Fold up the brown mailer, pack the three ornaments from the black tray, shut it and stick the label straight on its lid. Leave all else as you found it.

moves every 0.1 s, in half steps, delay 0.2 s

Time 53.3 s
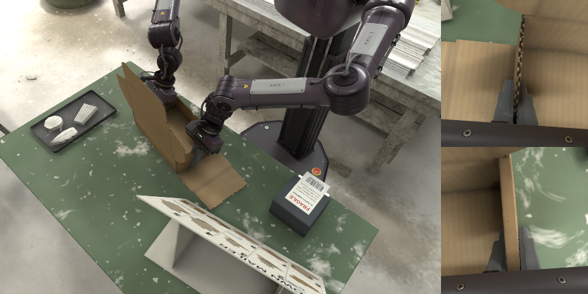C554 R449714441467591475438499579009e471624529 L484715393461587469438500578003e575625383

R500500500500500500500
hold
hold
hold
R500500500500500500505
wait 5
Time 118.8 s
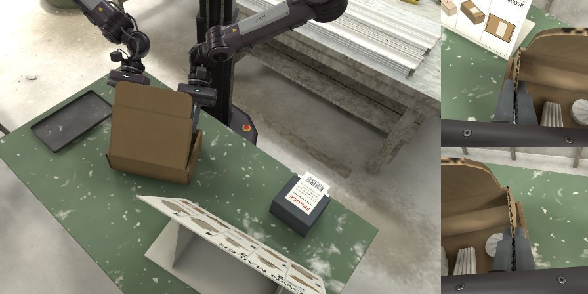C554 R433682412478556420404503528002e381598492 L485683399484557419401490513002e567601438

R493480512491468516500e488482514
R495486504491466516500e480500532
R495490502491466516500e475508541
R493492501493468517504e475506546
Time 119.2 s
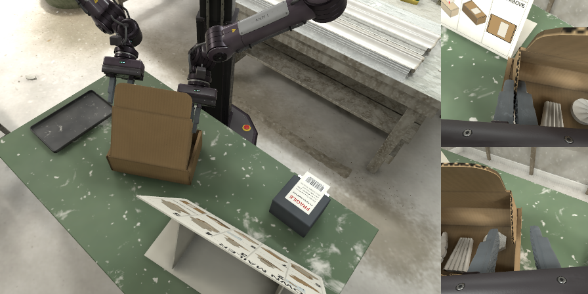C554 R432674418491549413400492506036e379588493 L485683398486557419401492512002e567602439

R492494498494468515500e475506550
R493494496495466513500e476506553
R495496497495466513500e480506549
R493496496494466515504e484508546
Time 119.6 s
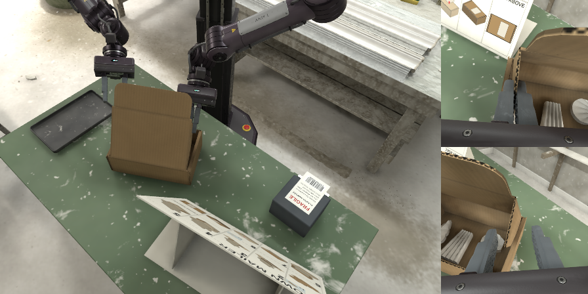C554 R430673417508544410404480482040e373590503 L485683398486557419401492512002e567602439

R493496496494466515500e488506539
R492498498495466513500e491504534
R493498496495466513500e494508528
R493498496497466514504e496504520
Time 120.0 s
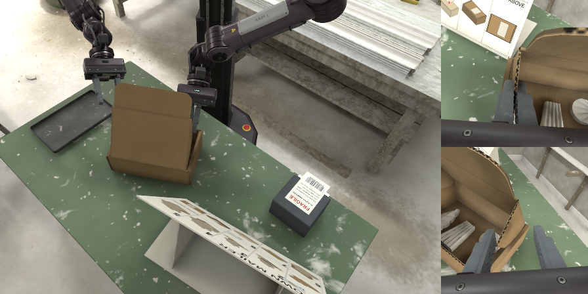C554 R428672416526542413415468459044e369591514 L485683398486557419401493512002e567602439

R492498498497466514500e497502514
R492496498494466515500e499506511
R494498499494466515500
R492500498495468513505
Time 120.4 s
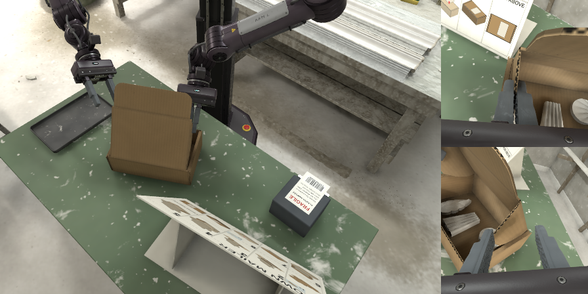C554 R425672415544543421432458440048e368592520 L485683398486557419401493512002e567602439

R494498494495466513500
R496500495495466513500e504500480
R497502494495466513500
R503506490495468513500
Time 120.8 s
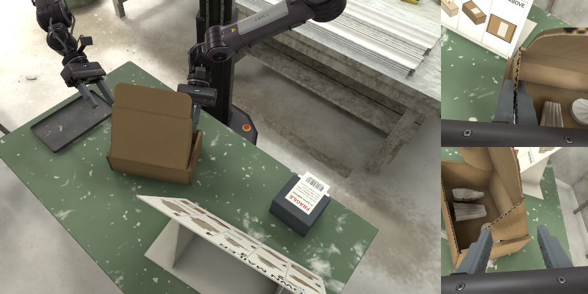C554 R423672415558545433455449427053e368591519 L485683398486557419401493512002e567602439

R529512477493472508500
R554520468497480501496
R567514468498490499500
R564504474498496499471
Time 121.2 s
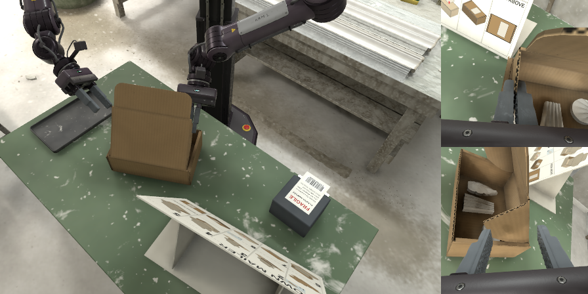C554 R425674411569548446478443421053e370592511 L485683398486557419401493512002e567602439

R544498483
R518492487500502500460
R506492489499502502460
R503492490499500502460
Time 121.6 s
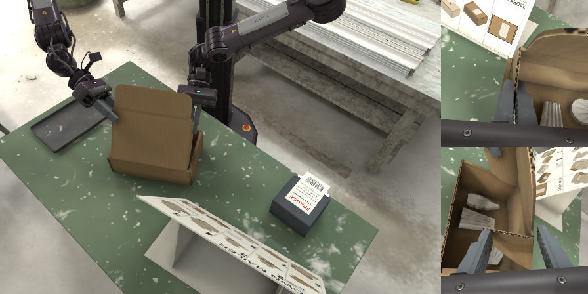C554 R437676405573547450482443420053e374595502 L486683398487557419401493511002e567602439

R501494494500500500460
R503498499500500500490
R504500502500500500490
R504502505500502500493
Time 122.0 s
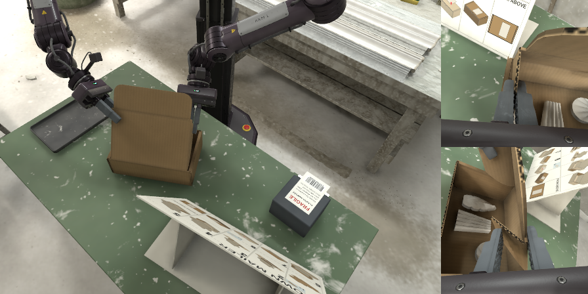C554 R437675403572547450482443420021e375595501 L486683398487557419401493511002e567603439

R503504506500502500493
R504498502500500500475
hold
hold
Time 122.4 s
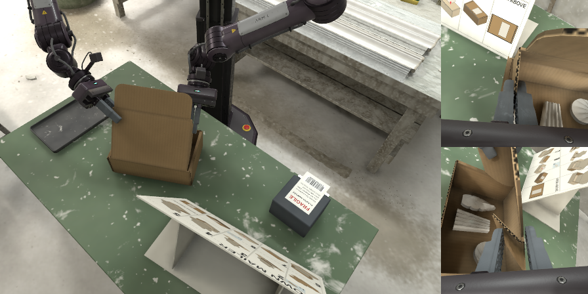C554 R437675403572547449481442420025e375595501 L486683398487557419401493511002e567602439

hold
hold
L502498505503502499522
L504494509502506496500
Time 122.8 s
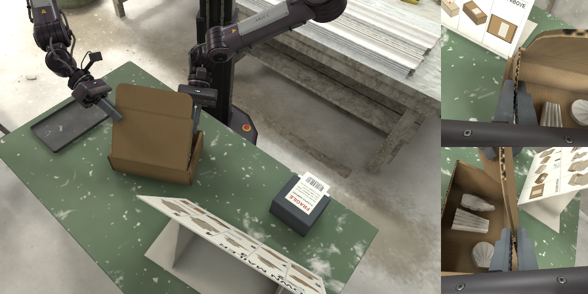C554 R437674403572548450483442420006e375594500 L486683398486556419401492511002e567602439

L511478522498514492500
L519462533496524486516
L526454537497528485500
L531456535503526486490
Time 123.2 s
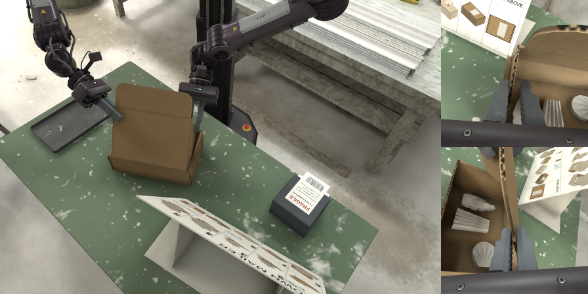C554 R437674403572548450483442420005e375594501 L487681400484556419401496517021e568599438

L531464526516520491500
L531470515527514496485e568474526
L528476506533510502500
R500504504498502499500 L525482504535506503478
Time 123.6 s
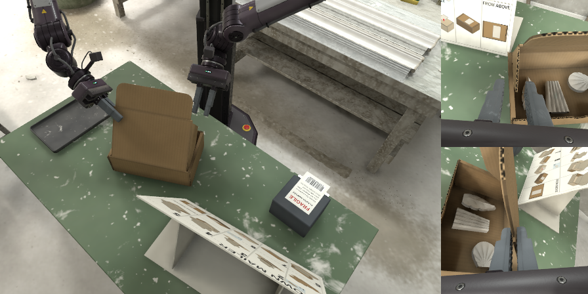C554 R437674403572548449482442420005e375594501 L492672408474561425407504535024e578587440

R502512513487502500500 L525484504535504503500
R503522520473500504500 L523482504532502504500
R503528524468500505500 L512476507520500502500
R503530524467502507500 L500472512
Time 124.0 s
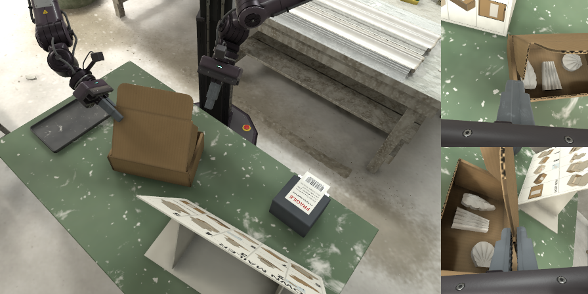C554 R438675404571546447483438423005e374595502 L498668409469578445409492540000e590582446

R504530525467502507500 L495472513
R504528525469500506500e507534504 L490472510
R502518517482500504500e507520495 L467484510499502497500e462486477
L443498512e432486463
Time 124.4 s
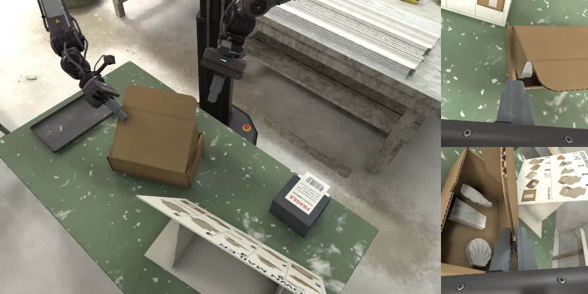C554 R439681408569535436487420442005e374602505 L499662411469582452409488540000e592579448

L422502514498502495500
R500500504 L409504516497504494500
L406504517497504494500
L408504518497504494500e384500475
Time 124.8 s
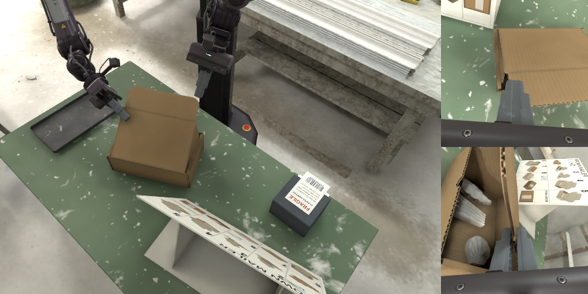C554 R439683410568531434489415448005e375604505 L490661412469582452409490541000e579577441

L408502518497504494500
L409502516497504494500
L411510525497502496500
L417516532496502498500e403516511
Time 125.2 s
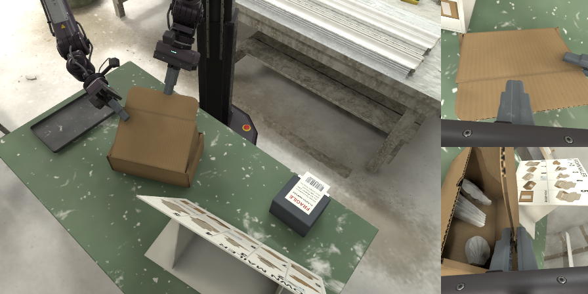C554 R439683410568531434488415449005e375604505 L466662416473583451410496544000e554577435

L430522537e416524511
L447528539496502500500e440546513
L474536536494500503500e474564506
R504500502 L499540527493500505500e500564504
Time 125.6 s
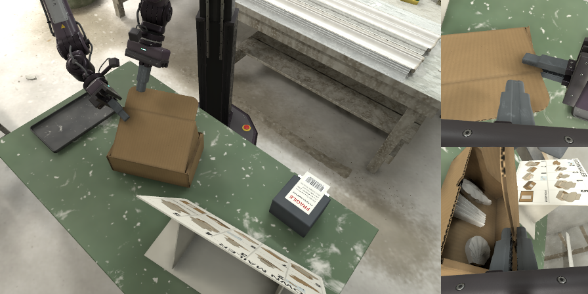C554 R439683410568531434488415449005e375604505 L448666423474582450411500546000e532581437

L508548515493500505500e511566506
L507558508493500505500e517570507
L508572502491500504500e522572510
L509576496492500502500e522560510
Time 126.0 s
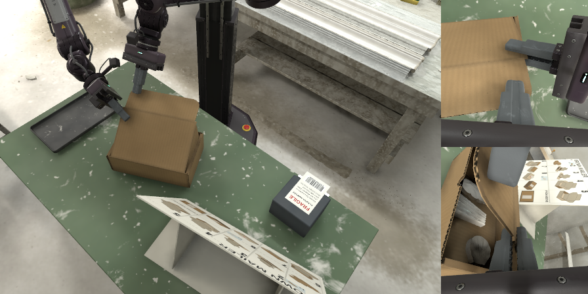C554 R439683411568531434489415449005e375604505 L444674428472579445411500545000e530595439

L506564481494500503500e513530505
L499544465494502503500e500502500
L498526458495502502500e494490499
R502496501500500496500 L498514462496500503500
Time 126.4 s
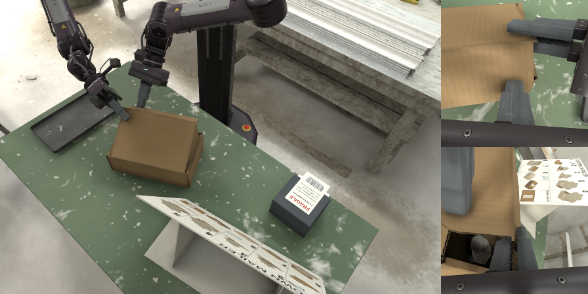C554 R439684411568531434490415449005e375604505 L444689426469574440411500545000e533607440

R502504508492498498500 L500510479
R508512515484498500500 L505512496
R508516518481498501500 L507510504
R507520517480498503500 L508504511
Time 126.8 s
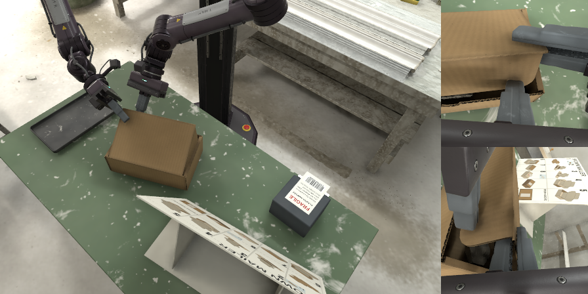C554 R439684410567529432489413452005e375605505 L443693420468572438411499546000e533606440

R507522517480498503500 L507498513
R506520515485498503500 L506494510
R504512509492498502500 L505494507
hold
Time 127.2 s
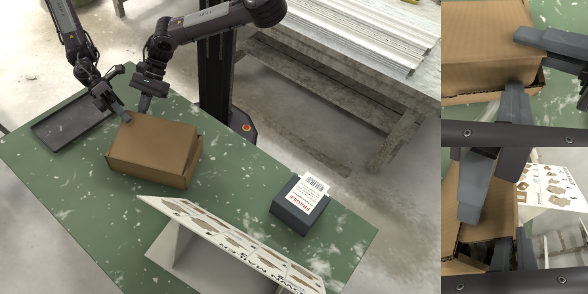C554 R439688412567520428492406466005e378612505 L444695423468572439411500546000e533608441

hold
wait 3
L501500498
hold
hold
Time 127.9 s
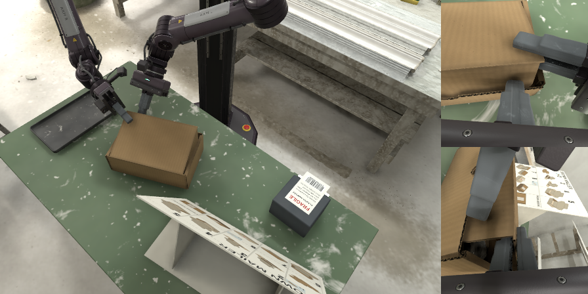C554 R440689413567518428493405470005e378614505 L444694424468572438411500546000e533608441

hold
L523478508504500497500e517490493
L544456511509500496500e539482487
R503502504500500500500 L550446488513500493500
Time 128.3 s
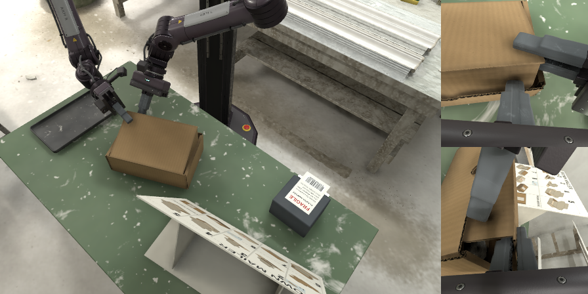C554 R440689413567518428493405470005e379614505 L445694424468572439411500546000e533608441

L545450463516500491500
L536464447516500491500
L529482443513500493500
L519502449
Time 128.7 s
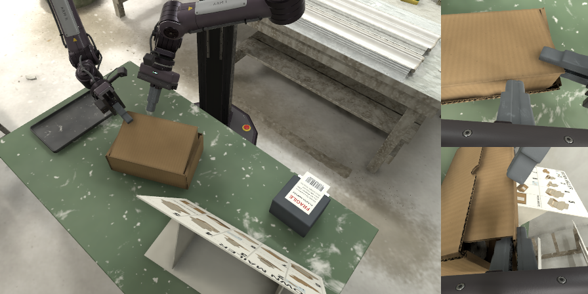C554 R440689413567518428494405470005e379614505 L454683419472580447411500546000e543603438

R502500505499500497514 L512518461
R502498505501500498511 L508514481e497498501
R503496504 L505502496
L502496501
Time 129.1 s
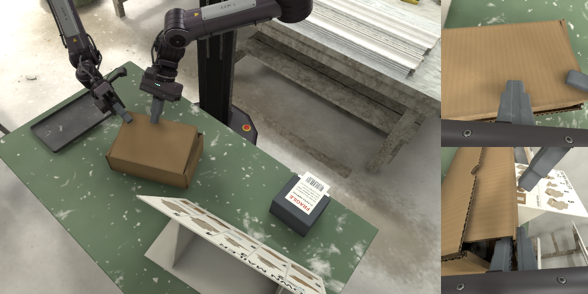C554 R440689413567518428493405470005e378614505 L458685409474583450411500546000e547601437

R498496504498500499500
R476496507
R450496512
R429492518
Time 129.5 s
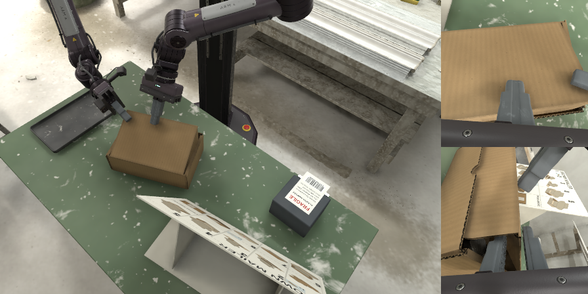C554 R439689413567518428493405470019e378613505 L458685408474582450411500546000e547600437

R415488522500500500508e486488522 L503504504
R411482522e486484522 L502524505
R421478520 L503544506
R454484514 L505550507
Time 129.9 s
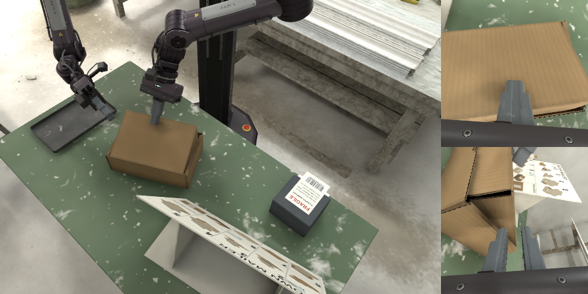C554 R421687417567518428493405470016e375611511 L457685408474582450411500546000e547600437

R488494505 L504544505
L504532502
L504520502
L504510502
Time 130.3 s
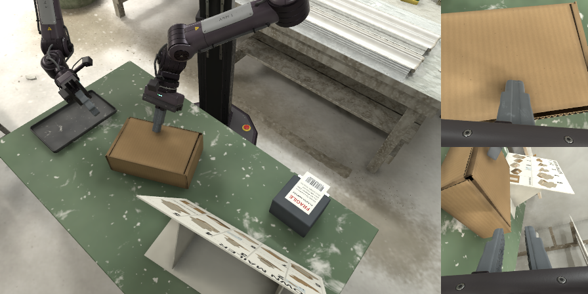C554 R412685419567518428493405470024e373608515 L458696409474582450411500546000e546605438

hold
L503506504503500499500
hold
hold
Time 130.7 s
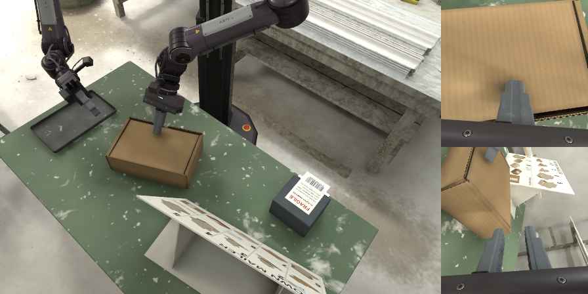C554 R413685419567518428493405470024e373609514 L458697409474582449411500546000e546606438

hold
hold
R503498499
R501498498
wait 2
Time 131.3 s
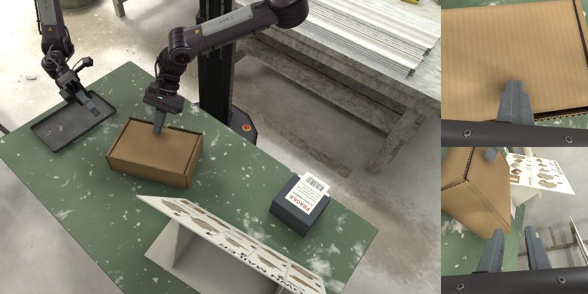C554 R413685419567518428493405470024e373609514 L458697409474582450411500546000e546606438

hold
R505468496505504498503 L508474507502498501500e505486496
R508442490512512495497 L519444508503498504514e523474492
R510450490517518493500 L546440495501492514506e567474493
R513474489524520490495 L577460488504486525507e607480504
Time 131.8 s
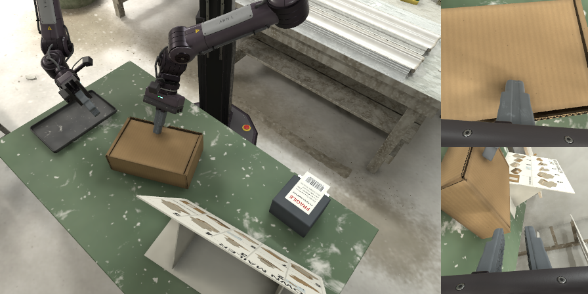C554 R413683418566519427492406468024e372606515 L458695410474583450411499545000e547605438

R516486484526524489506 L596478479506482531500e626484516
R515494481528524490500 L600492475506482531504e625490530
R511500483528524490500 L598496474505482532500e618492542
R509500484526524489496 L598498474505482532507
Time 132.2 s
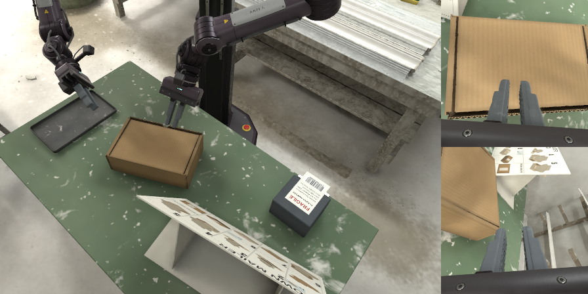C554 R415675415556527421479413455019e369599520 L473686407466580450408484536008e568600439

R509502487526524489500 L598498474505482532500
R509502487527524492494 L598496474505482532500
R510504485527524492504 L600498475505482532500e572492560
R513504484526524489490 L600498475505482532505
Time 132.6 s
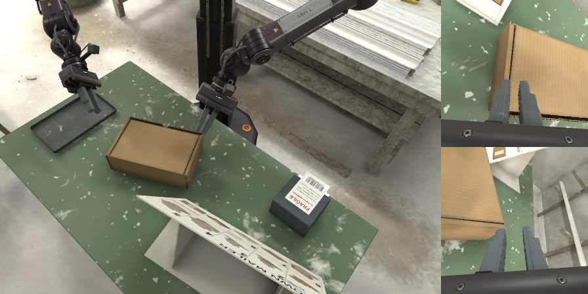C554 R417676411545538419465424445019e368596520 L492686401456573448410463524010e594599450

R512504486526524489500 L598498474505482532500
R511504488528524490496 L598498476507482533500
R511504488528526490500 L598498474506480531500
R511502488526524489504e510488460 L598498474506480531505
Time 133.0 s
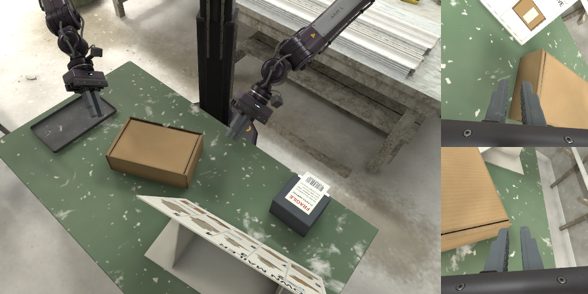C554 R419677407533553422446442438013e369595517 L516685395446562444422438508015e609597464

R511504488526524489500e511488458 L600498475505482532500
R511504488525524491500 L600498475505482532500e512498520
R512504491528524490500 L598498474505482532500e504502509
R510502490528524490500 L599496472505482532504
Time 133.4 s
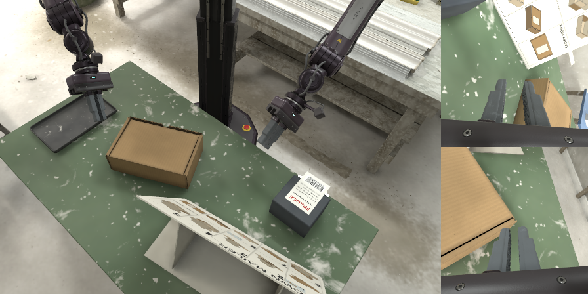C554 R422678404523566429430460440009e371593510 L538685388440551438439421494020e615596474

R512504491526524489500 L600498475506482531500
R512504491526524489493 L597498477504482530500
R508502493520518493500 L570506481503486524500
R506500497515514494500 L540512485499490518500
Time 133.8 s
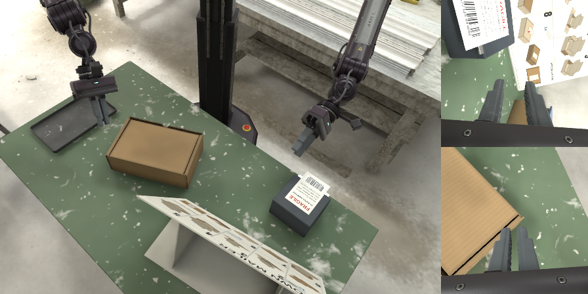C554 R424679401517578440418478448007e374592501 L561684382438539432462409483024e617597476

R503502499512510495500 L525514488498494512500e487546500
R501500498512510495500 L525514488498494512505e490556515
R505500498515512494500 L524524490495494513500e481566515
R510502494520518493500 L511540488492496511500e461584504
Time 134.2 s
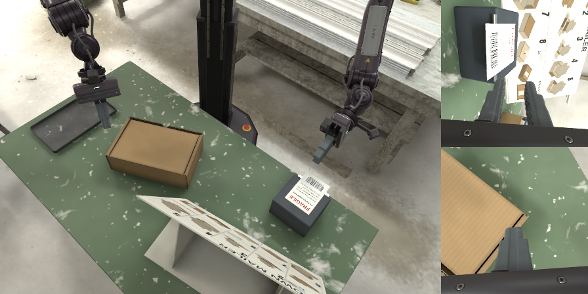C554 R426680400515585449411489456000e378592495 L573687377438530428477405480024e614605476

R511502492520518493500 L499544490491498509500e454582497
R506500497512510495500 L496526495495498504497
hold
hold
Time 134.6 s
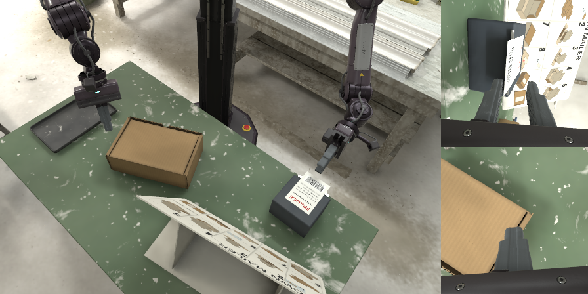C554 R428680398514590459406499466000e383592488 L576695375438521425486402484029e608621478

L497494505500500500507
hold
L500498500
hold
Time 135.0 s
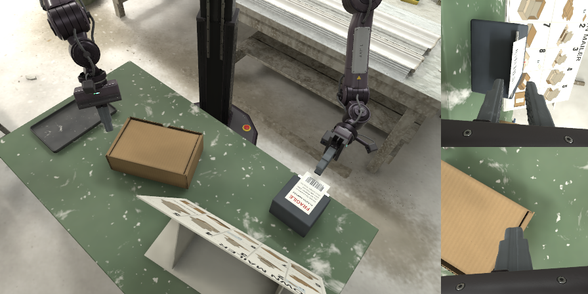C554 R428680398514591460406500467000e383592487 L575695375438521424487402484026e607622478

hold
hold
hold
hold
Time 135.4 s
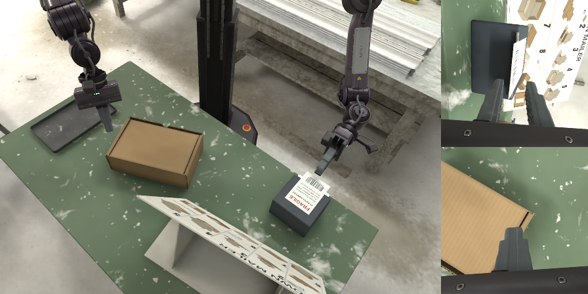C554 R428681398514591461406500467000e383592487 L576696374438521424487402484026e607622478

R496500503 L498498504
R495500504 L495498504
R495500504
hold
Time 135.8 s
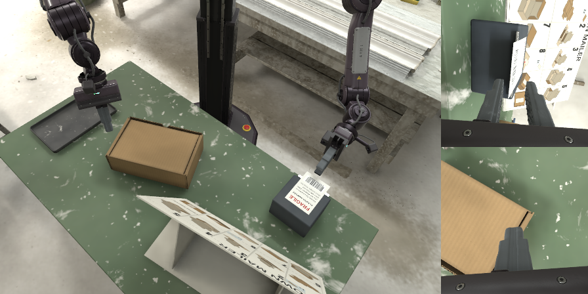C554 R428681398514591460406500467000e383592487 L575696375438521424487402484026e607622478

hold
L502504480498504499500
L503510461498508499500
L491510458e453536474
